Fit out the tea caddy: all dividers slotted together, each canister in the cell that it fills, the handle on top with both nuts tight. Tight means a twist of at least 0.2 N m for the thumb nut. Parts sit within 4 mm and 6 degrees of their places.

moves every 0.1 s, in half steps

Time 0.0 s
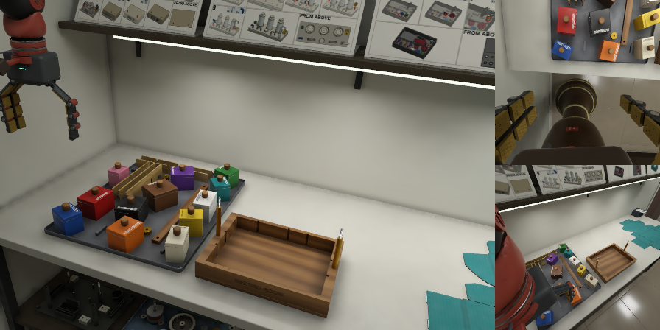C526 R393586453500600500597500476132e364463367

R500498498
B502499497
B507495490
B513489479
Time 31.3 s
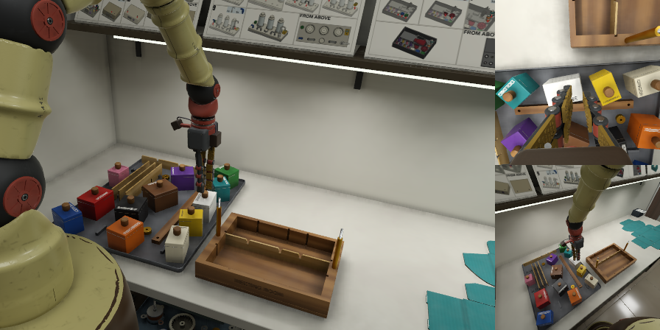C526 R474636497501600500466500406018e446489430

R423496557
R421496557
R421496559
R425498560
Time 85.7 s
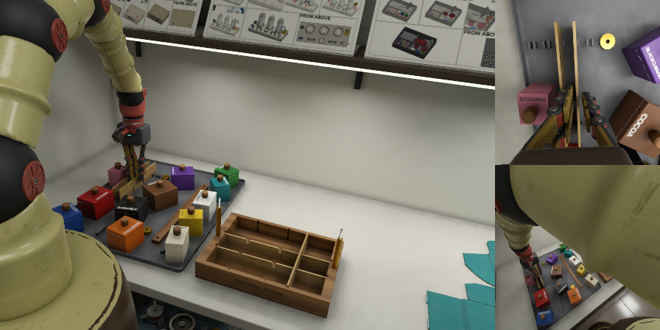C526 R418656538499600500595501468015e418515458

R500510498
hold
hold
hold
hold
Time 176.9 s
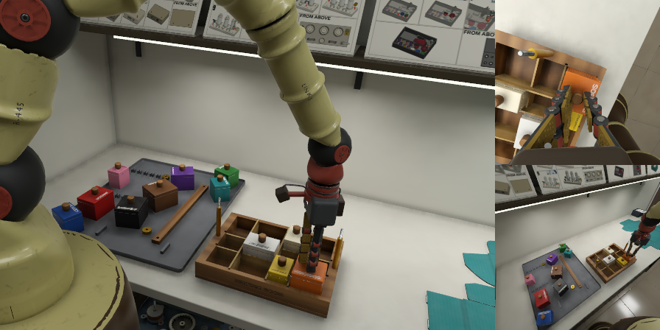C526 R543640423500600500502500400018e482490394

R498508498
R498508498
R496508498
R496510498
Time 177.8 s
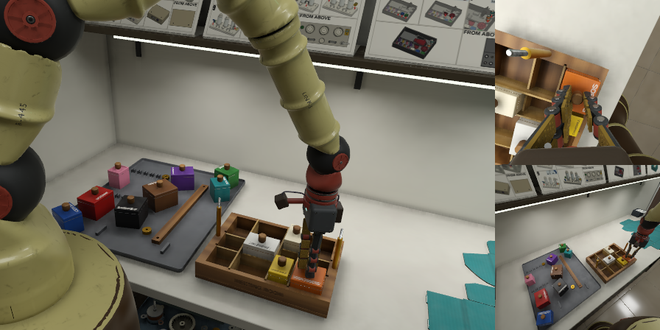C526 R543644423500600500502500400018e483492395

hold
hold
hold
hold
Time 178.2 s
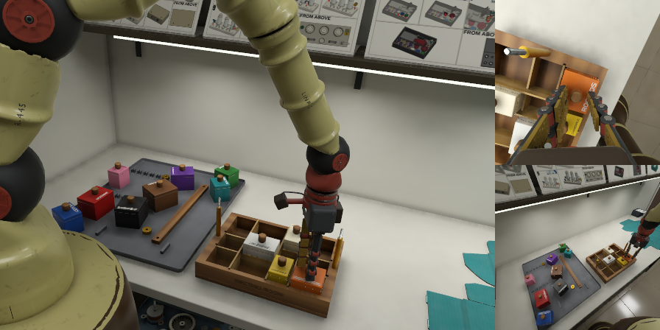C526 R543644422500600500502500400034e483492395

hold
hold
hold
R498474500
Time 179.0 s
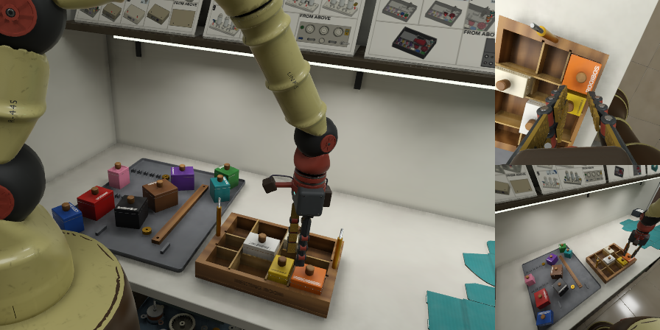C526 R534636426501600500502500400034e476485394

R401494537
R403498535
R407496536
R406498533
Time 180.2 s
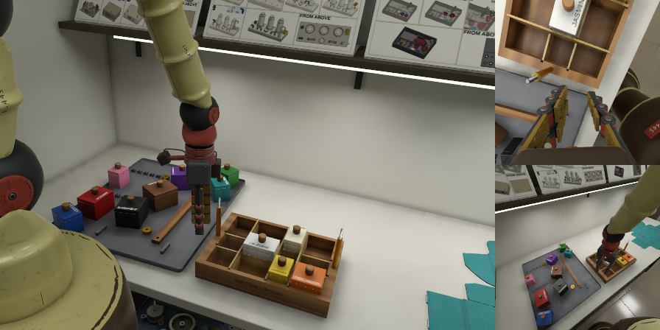C526 R477635449501600500502500400034e446476404

R413496554
R418496561
R422496561
R422500563
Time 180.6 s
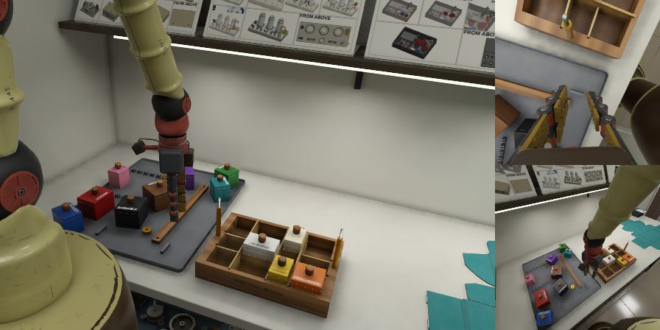C526 R460635461501600499502499400034e438477410

R424500566
R424500566
R422498565
R422496565
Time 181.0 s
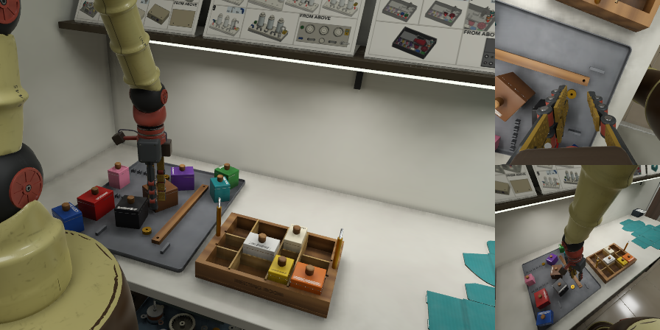C526 R445636474501600499502499400034e431479417

R420498567
R420498565
R422502561
R436520551
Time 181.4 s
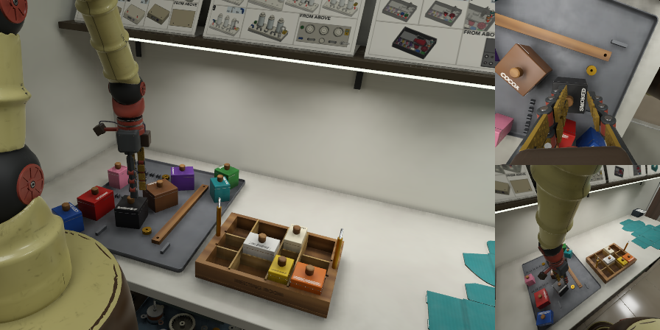C526 R429637487501600500502500400034e424482424

R451542537
R474552519
R491542507
R502522500
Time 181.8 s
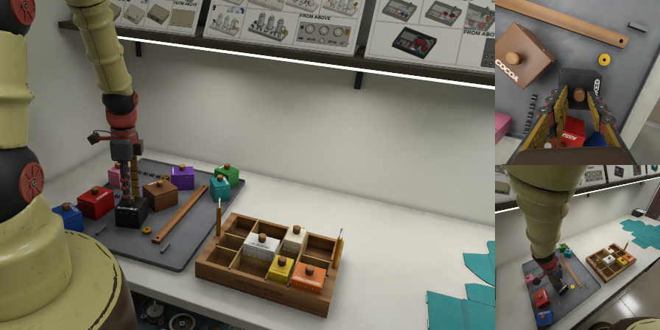C526 R424646491501600499502499400034e421489432

hold
hold
hold
hold
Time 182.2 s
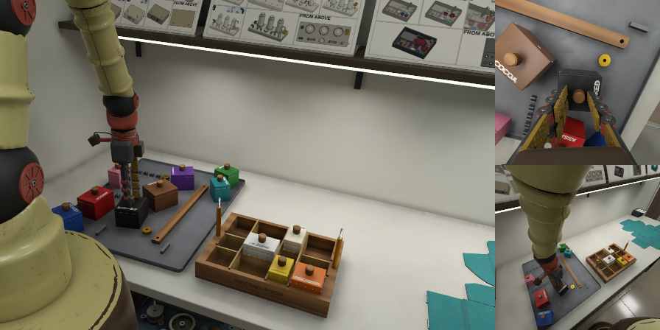C526 R424646491500600500502500400034e421489433

R500498498
hold
R503498494
hold
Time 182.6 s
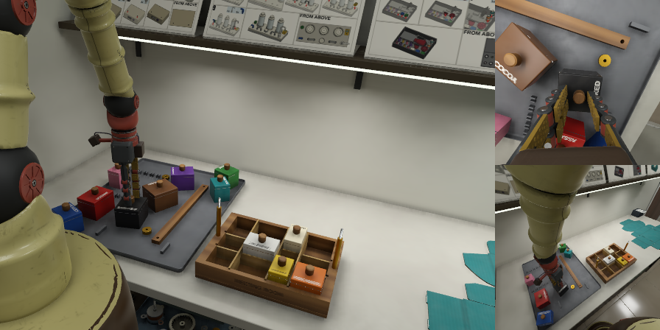C526 R425647491500600500502500400034e421489433

hold
hold
R500496498500502500466
hold
hold
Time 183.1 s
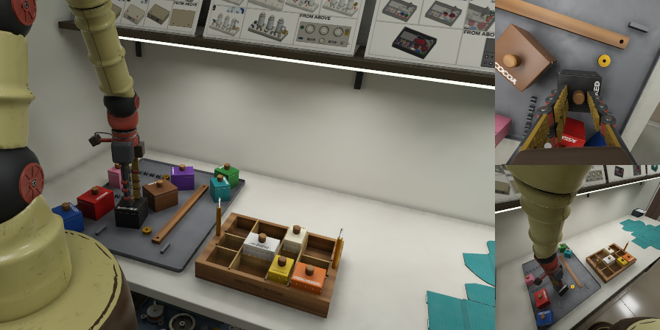C526 R425646491500600500501500400034e421489433

hold
hold
hold
hold
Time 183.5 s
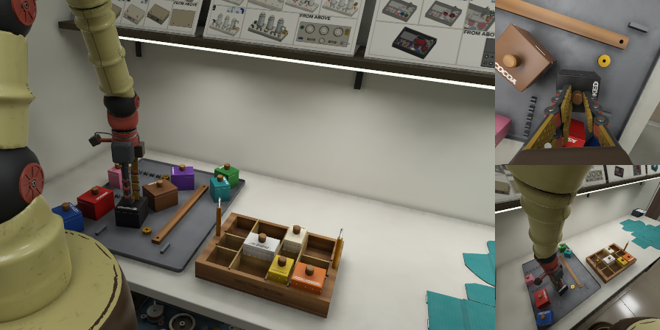C526 R425647491500600500501500400019e421489433

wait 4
R498496496
hold
hold
hold
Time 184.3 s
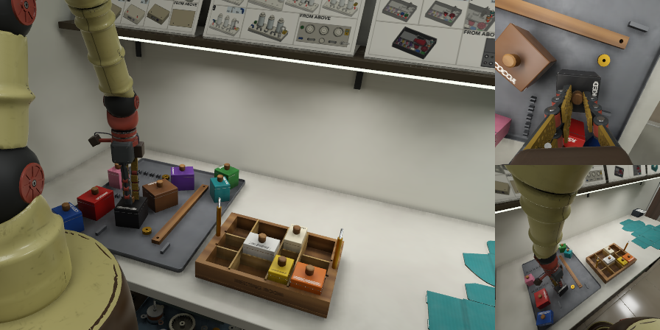C526 R425647491500600500501500400019e421489433

R500470496
R502444496
R502414498
R503402494
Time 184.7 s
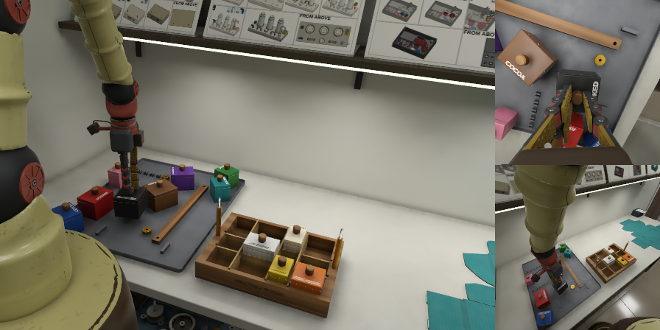C526 R425635491500600501501501400019e421484427

R515400496
R535416494
R567448492498504500500
R592478487
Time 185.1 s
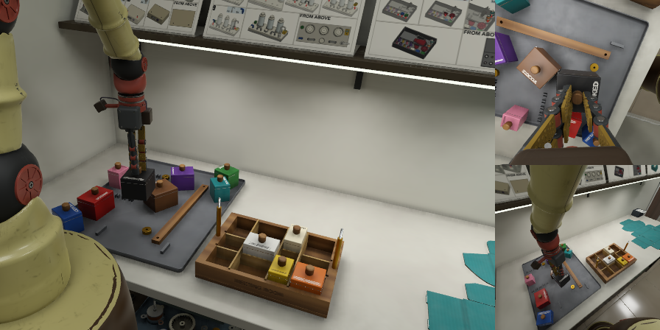C526 R434622489500600500500500400019e423476418

R605496484500506500500
R605498484500506498500
R603496482500506498500
R601494480500504498500
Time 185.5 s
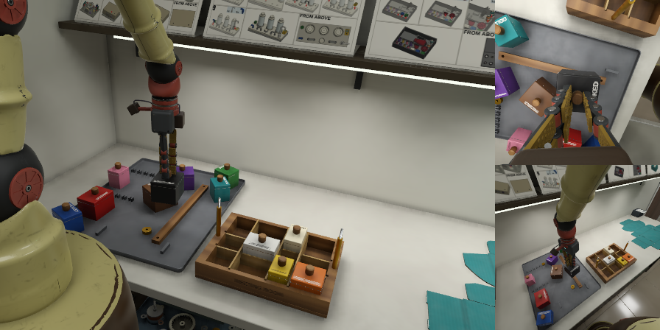C526 R455622487499600500496500400019e432476417

R603496482500504498500
R605496484500506498500
R605498484500506498500
R605496484500506498500
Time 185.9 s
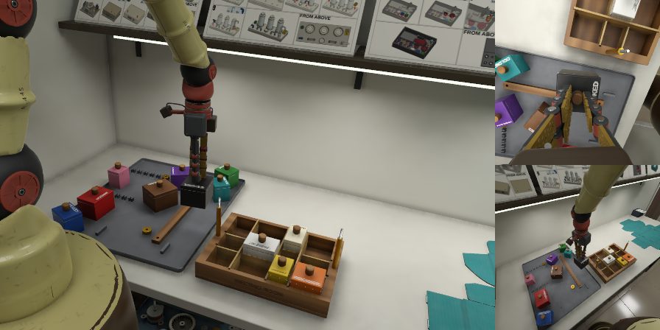C526 R476622484499600500492500400019e442478417

R605496482500506498500
R605494484
R603496480500504498500
R603496476500506496500
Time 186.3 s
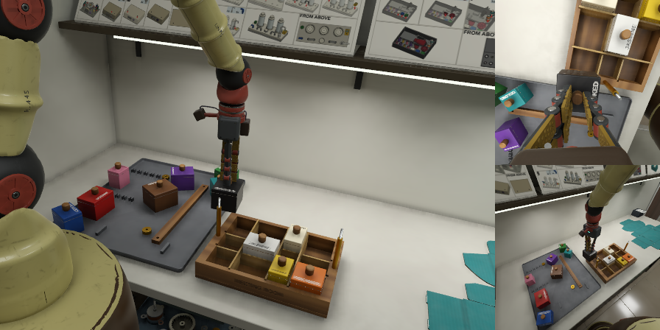C526 R496622480499600500489500401019e452481416

R598496467500506498500
R595494461500506498500
R594494457500506498500
R594494455
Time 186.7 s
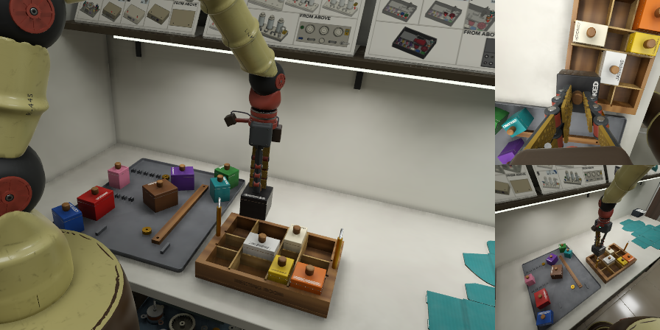C526 R516622473500600500484500401019e461483414

R594494453500504498500
R596494453500506498500
R596498451500506498500
R596498453498506498500
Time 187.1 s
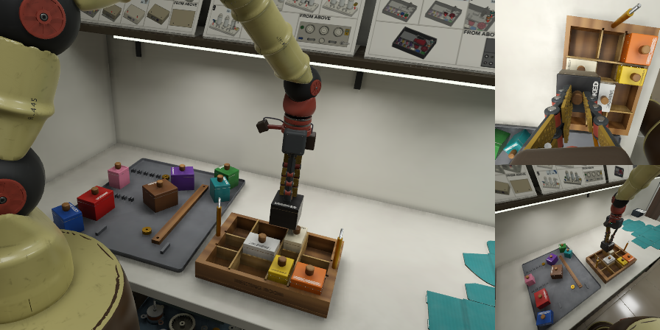C526 R535622464500600500481500402019e470486411

R594498453498506498500
R592500456500506498500
R579520461
R560540471500504498500
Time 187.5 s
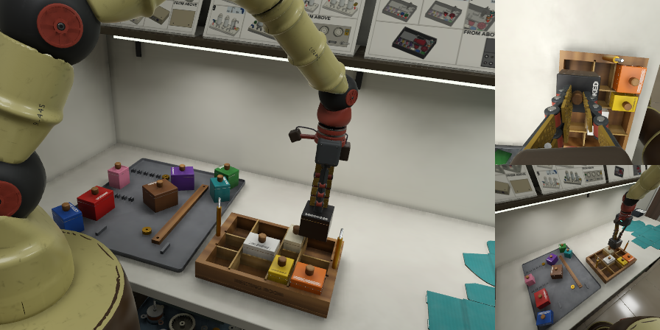C526 R552624456500600500478500402019e481491408

R530550483
R508540497
R496522502
hold
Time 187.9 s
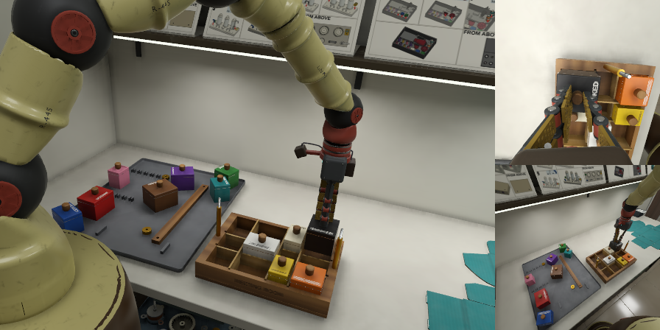C526 R555632455500600500477500403019e485497409

hold
hold
hold
hold
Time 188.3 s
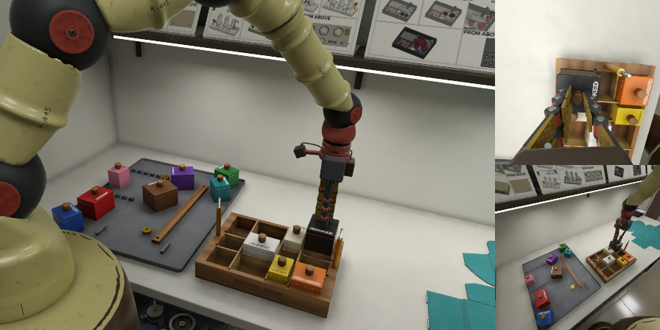C526 R555632455501600500477500403019e485497409

hold
R496496500
hold
hold
R498496500
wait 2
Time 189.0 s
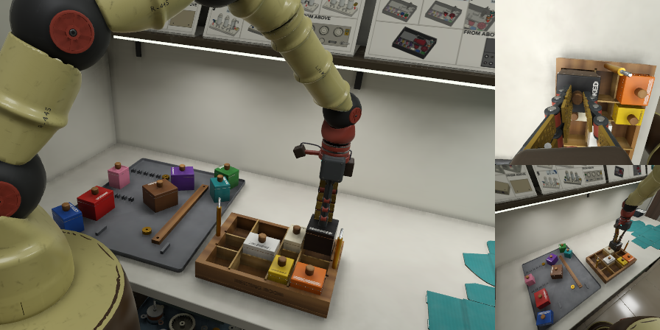C526 R555632455501600500477500403019e485497409

hold
R498498500500498500500
hold
R496500500
R498502500
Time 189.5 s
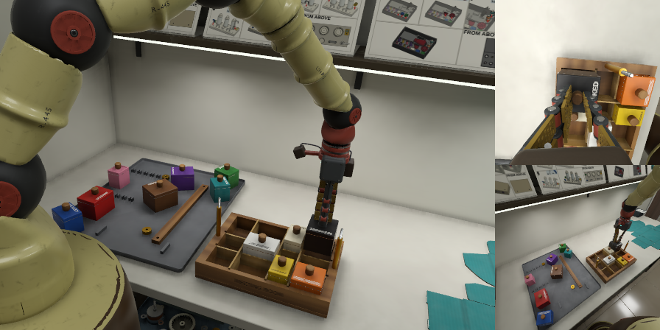C526 R555633455500600500478500403019e485497409

R496506500
R498508500
R496508500
R498508498
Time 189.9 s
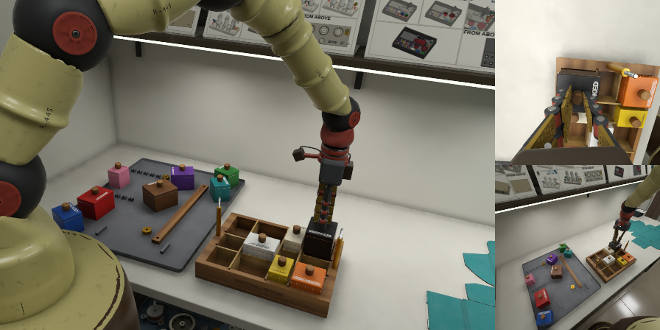C526 R555635455500600500478500403019e486498410

R498510498
R498510498
R498510500
R498508500
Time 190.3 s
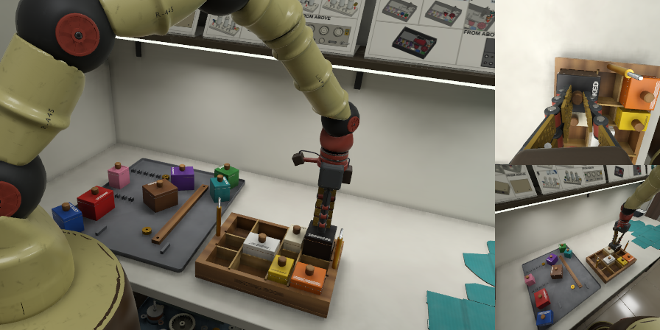C526 R555638455500600500478500403019e487500411

R498508500
R498506498
R498506498
R498508498
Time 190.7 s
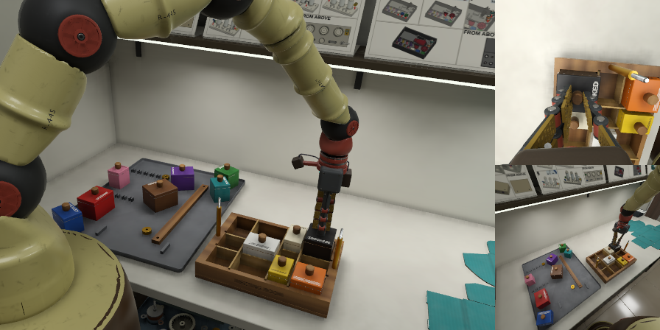C526 R555640455500600500478500403019e488501411

R498508498
R498508498
R498508498
R498508498
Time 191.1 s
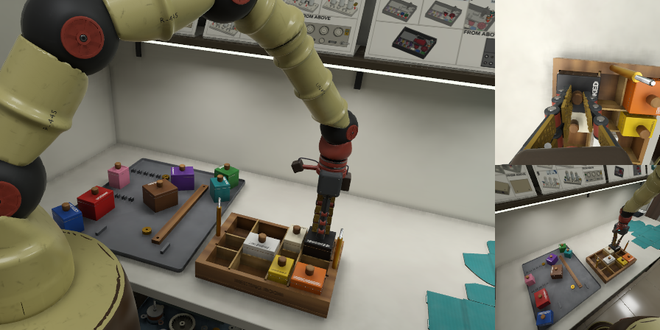C526 R555643455500600500478500403019e489503412

R498506500
hold
hold
hold
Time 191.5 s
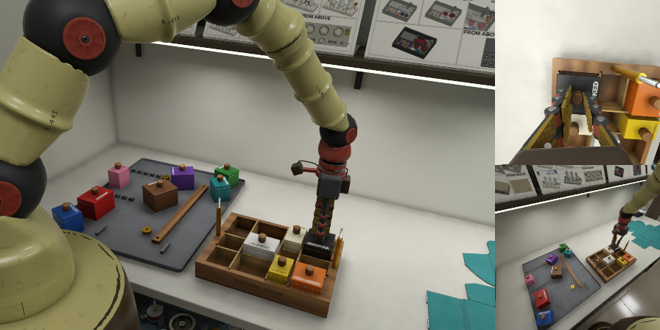C526 R555644455500600500478500403019e489504412

hold
R498496498500500500515
hold
hold
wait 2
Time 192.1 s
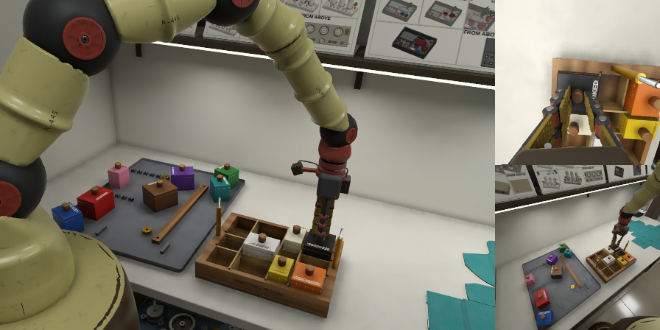C526 R555644455500600500478500403027e489504412

hold
hold
hold
R498474500
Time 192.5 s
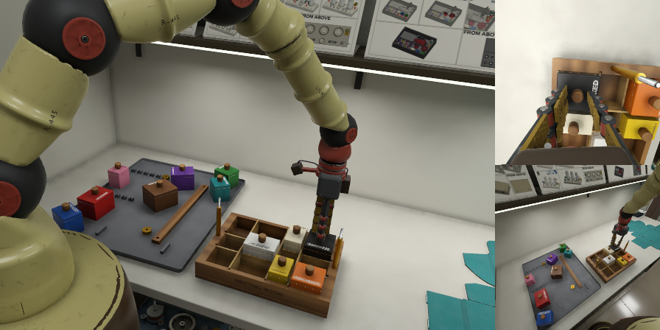C526 R555644455500600500478500403034e489504412

R492452503
R464448514500502500500
R431466524500506500500
R411482534500508500500
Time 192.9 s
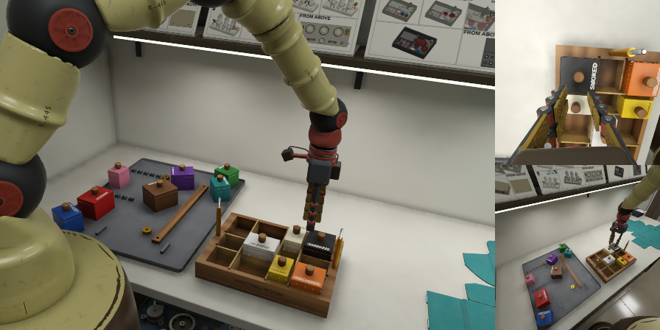C526 R546636459501600500475500403034e483497412

R409490538500508500500
R407498538500508502500
R407498538500508502500
R407496536500508502500
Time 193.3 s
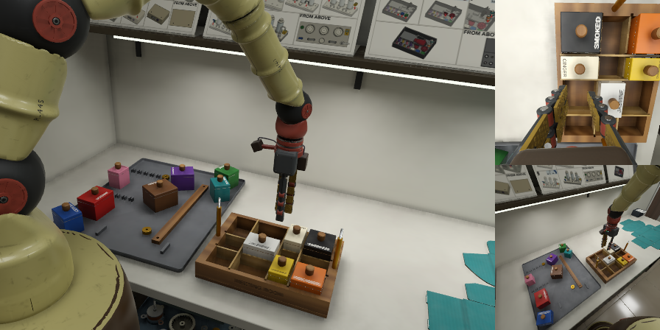C526 R528635467501600500470500405034e473492415

R405496535500508500500
R405496535502508500500
R407496538502510502500
R409496536502510502500
